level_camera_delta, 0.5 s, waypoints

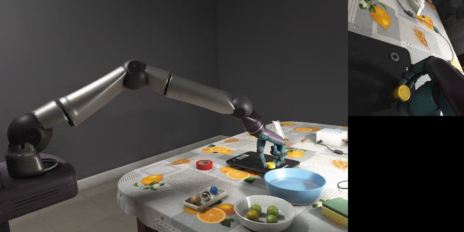R 309 362 975, 2 100 0, 97 -2 23, 25, tips 16 24 124, 24 64 126, 7 65 125, -10 42 57, -22 41 52. Camera 1151, -1 18 98, 100 6 0

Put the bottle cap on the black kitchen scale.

R500505500501500500485t501508498i499495499m500498500r500500500l501499501
